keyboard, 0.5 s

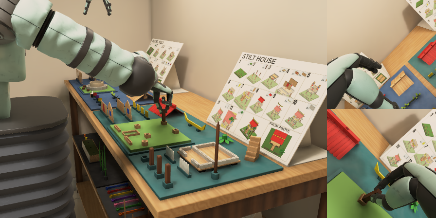R 2 313 1048, 4 100 1, 92 -4 39, 0, tips 14 31 104, 16 48 105, 6 38 52. L -271 -22 1324, 0 100 0, -91 0 -41, 81, tips 13 10 103, 18 -89 104, 3 -90 105. Base. Camera 388, 0 28 96, 100 0 0

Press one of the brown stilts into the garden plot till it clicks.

R> r4 thumb 0 -10 4 index -1 10 4 middle 0 -1 2
